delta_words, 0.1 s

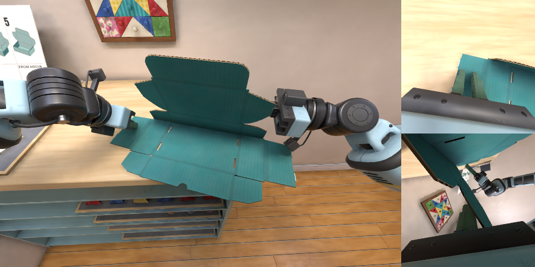R 96 212 295, -98 0 22, -22 0 -98, 0. L -209 314 342, 13 82 57, 98 0 -22, 16. Base. Head -3 46. Camera 1183, 0 72 70, 100 0 0

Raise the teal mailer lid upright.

R left 6 down 13 near 25 tipaway 0 L left 1 down 9 tipnear 1 open 1 B500500500
